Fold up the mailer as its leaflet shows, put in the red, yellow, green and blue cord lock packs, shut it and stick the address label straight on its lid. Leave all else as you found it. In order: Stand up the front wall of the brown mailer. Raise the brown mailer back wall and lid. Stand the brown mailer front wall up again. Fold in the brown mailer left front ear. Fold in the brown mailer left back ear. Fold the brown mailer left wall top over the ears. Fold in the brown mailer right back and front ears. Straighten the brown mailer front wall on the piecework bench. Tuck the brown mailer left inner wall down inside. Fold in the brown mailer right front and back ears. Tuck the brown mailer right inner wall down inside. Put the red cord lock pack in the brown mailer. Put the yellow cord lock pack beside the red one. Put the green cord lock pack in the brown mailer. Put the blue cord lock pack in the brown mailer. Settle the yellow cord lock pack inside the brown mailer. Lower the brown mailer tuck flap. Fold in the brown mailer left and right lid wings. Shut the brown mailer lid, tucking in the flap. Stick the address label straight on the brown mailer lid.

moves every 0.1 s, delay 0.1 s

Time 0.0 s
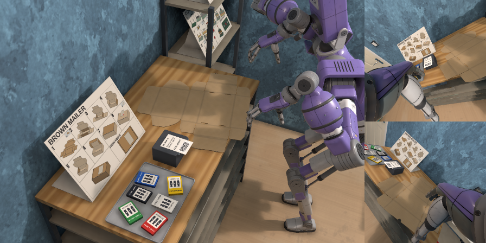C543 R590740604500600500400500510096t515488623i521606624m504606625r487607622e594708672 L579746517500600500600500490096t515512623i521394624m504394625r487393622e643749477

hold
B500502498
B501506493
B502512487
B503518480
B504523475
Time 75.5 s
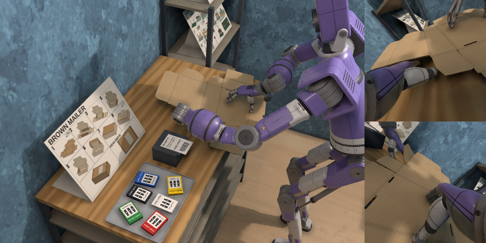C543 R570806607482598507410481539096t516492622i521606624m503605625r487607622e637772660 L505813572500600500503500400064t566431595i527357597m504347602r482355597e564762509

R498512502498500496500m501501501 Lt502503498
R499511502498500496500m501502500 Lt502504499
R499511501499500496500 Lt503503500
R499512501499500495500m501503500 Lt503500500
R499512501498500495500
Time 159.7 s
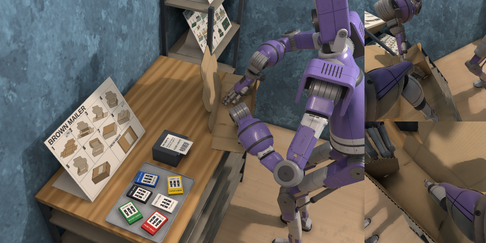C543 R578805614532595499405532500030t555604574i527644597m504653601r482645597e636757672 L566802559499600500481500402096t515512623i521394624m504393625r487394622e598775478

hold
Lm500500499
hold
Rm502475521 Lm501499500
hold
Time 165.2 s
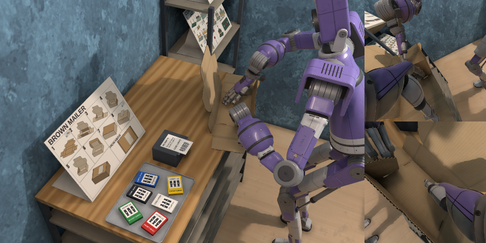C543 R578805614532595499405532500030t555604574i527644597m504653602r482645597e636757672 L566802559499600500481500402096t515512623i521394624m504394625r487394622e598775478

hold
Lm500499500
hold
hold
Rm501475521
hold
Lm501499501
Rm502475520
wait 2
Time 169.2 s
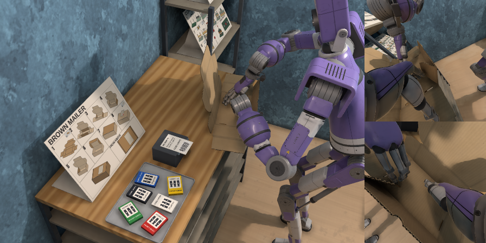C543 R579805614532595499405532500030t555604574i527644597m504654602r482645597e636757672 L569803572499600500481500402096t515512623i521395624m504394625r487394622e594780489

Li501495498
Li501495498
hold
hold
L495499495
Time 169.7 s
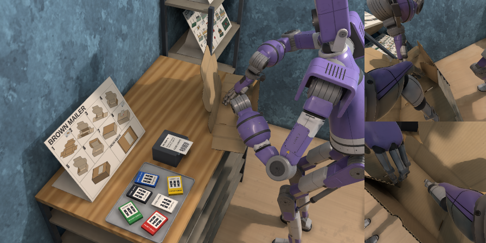C543 R579805614532595499405532500030t555604574i527644597m504654602r482645597e636757672 L569803572499600500481500402096t515512623i521393624m504394625r487394622e594780489

Rm502475521 L490499490
L489499487i500498499
L493499486
L495500485i500498499
L498500486
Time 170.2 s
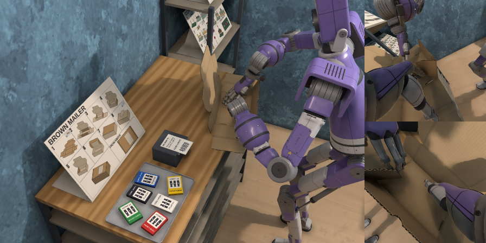C543 R579805614532595499405532500030t555604574i527644597m504653602r482645597e636757672 L565802566499600500481500402096t515512623i521394624m504394625r487394622e594778485

L500500486i500498499
L501500488i500499500
L502500489
L503500490
L504500489
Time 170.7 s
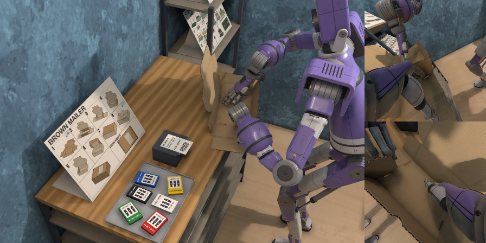C543 R579805614532595498405532500030t555604574i527644597m504654602r482645597e636757672 L566802559499600500481500402096t515512623i521394624m504394625r487394622e597775478

L503500488
L501500487
L498501487
L492500489e503497495
L487499490
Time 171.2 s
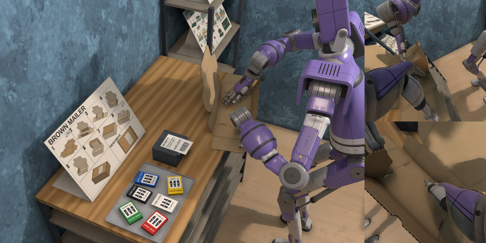C543 R579805614532595498405532500030t555604574i527644597m504654602r482645597e636757672 L567801552499600500481500402096t515512623i521394624m504394625r487394622e601771472

L483499491500500499500
Rm502475520 L480499491
L479499492
L479500493
L478501493
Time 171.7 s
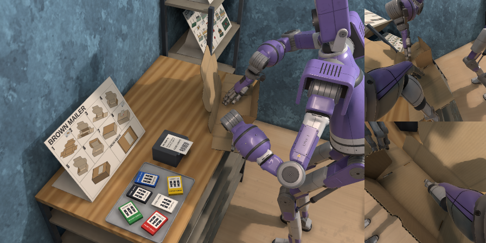C543 R578805614532595499405532500030t555604574i527644597m504653602r482645597e636757672 L558801547500600500481500402096t515512623i521394624m504394625r487394622e598769472

L478501493
L477501493
L477501494
L476501496
L476502497
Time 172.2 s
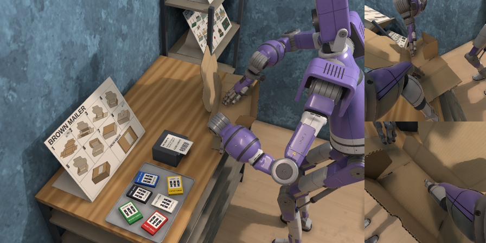C543 R578805614532595499405532500030t555604574i527644597m505653602r482645597e636757672 L545801543500600500481500402096t515512623i521394624m504394625r487394622e592768474

L475502499
Rm501476520 L475502502
L475501504
L475502505
L476502506
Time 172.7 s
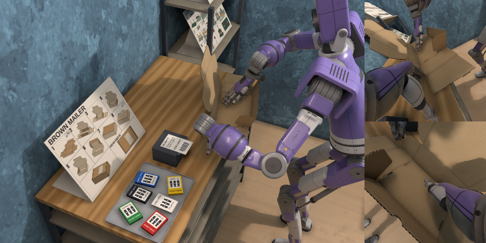C543 R579805614532595499405532500030t555604574i527644597m504653602r482645597e636757672 L531802543500600500481500402096t515512623i521394624m504394625r487394622e584767481

Rm502476520 L478502508
L483502509
L487503511
L491502514
L495502518
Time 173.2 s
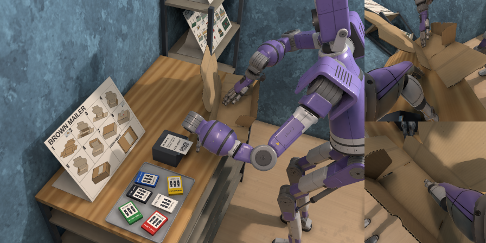C543 R579805614532595499405532500030t555604574i527644597m504654602r482645597e636757672 L521803548500600500481500402096t515512623i521394624m504394625r487394622e576767490

L499502520
L503502520
L503501513
hold
hold
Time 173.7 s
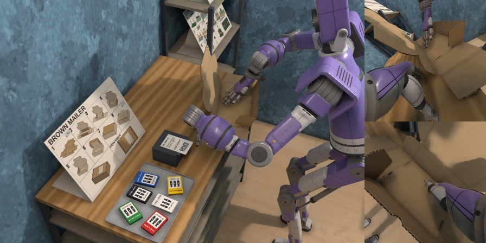C543 R579805614532595499405532500030t555604574i527644597m505654602r482645597e636757672 L522803556500600500481500402096t515512623i521394624m504394625r487394622e574768495

hold
hold
hold
Rm501475520
hold
hold
hold
Rm501476519
hold
hold
hold
hold
hold
hold
hold
hold
hold
Rm502476520
hold
hold
Rm502476520
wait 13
Rm502477520
hold
hold
hold
hold
hold
Rm501476520
hold
hold
hold
hold
L505501500
L511501499
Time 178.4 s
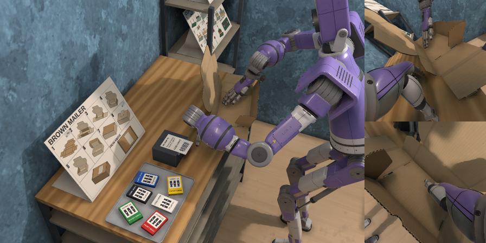C543 R579805614532595499405532500030t555604574i527644597m504654602r482645597e636757672 L522803556500600500481500402096t515512623i521394624m504394625r487394622e574768495

Rm502476520 L513501498
L512501498
L512501497501500500500i500501500
L513501496
L513501496
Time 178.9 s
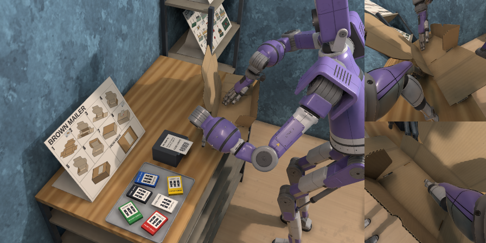C543 R579805614532595499405532500030t555604574i527644597m504654602r482645597e636757672 L528804555500600500481500402096t515512623i521394624m504394625r487394622e579770490

L513500497501500499500
L514500499
L515500500
L515500502501500500500i501500500
L514501503
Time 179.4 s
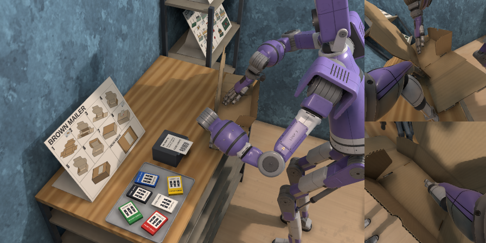C543 R579805614532595498405532500030t555604574i527644597m504654602r482645597e636757672 L537803554500600502481502402096t515512623i520395624m504394625r487394622e584771485

L513501505501501499500i501500500
L512500506501501499500i501501500
L512500507i501502501
L513501508501500500500i501503501
Rm501475520 L512501510i501503501e507507503
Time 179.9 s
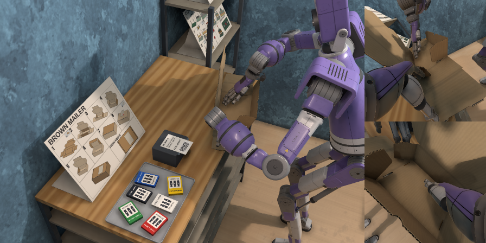C543 R579805614532595499405532500030t555604574i527644597m504654602r482645597e636757672 L544803556500600503481503402096t515512623i521397625m504394625r487394622e588772483

L510501511501500499500i500498500m501499500
L508501512i500495499
Rm502476519 L507501511m502498500
L504501507m501497500
Lm501497500
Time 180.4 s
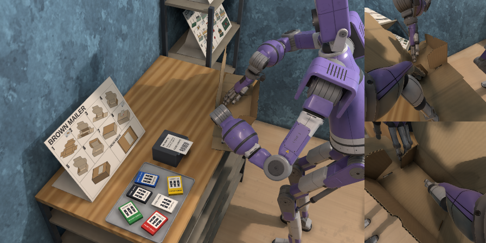C543 R578805614532595499405532500030t555604574i527644597m504653602r482645597e636757672 L549804561501600505482505402096t515512623i521395625m504395625r487394622e590775485

hold
hold
hold
Lm500499499
hold
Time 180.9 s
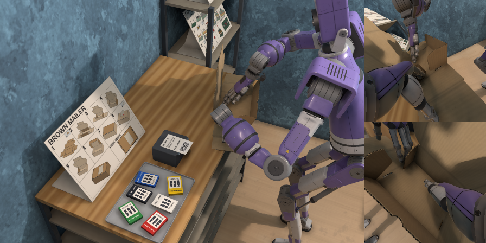C543 R578805614532595499405532500030t555604574i527644597m504653602r482645597e636757672 L550804563501600505481505402096t515512623i521394624m505393626r487394622e590775486

Rm501477519 L501501502500500501500
L504503504
L507503507500500501500m499499500
L507501509501500502500
L507500511501500502500r500499500
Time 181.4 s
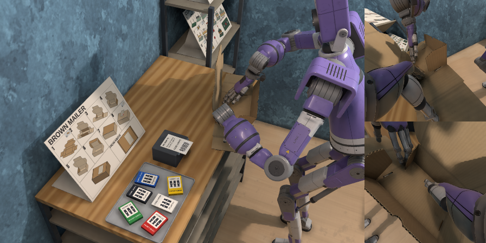C543 R579805614532595499405532500030t555604574i527644597m504653602r482645597e636757672 L551804564500600505481505402096t515512623i521394624m505393625r487394622e591776486

L506500512500500502500m500501500
L503499513r500497499
L501500513500500501500
L500501512500500502500
Rm502477519 L498502512
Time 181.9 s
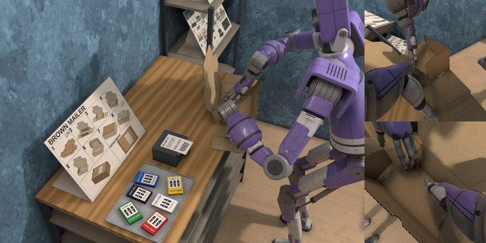C543 R578805614532595499405532500030t555604574i527644597m504653602r482645597e636757672 L554804570496600506481505402096t515512623i521394624m504393625r488394622e591778489

L498501510501500501500
hold
Lr500498500
hold
hold
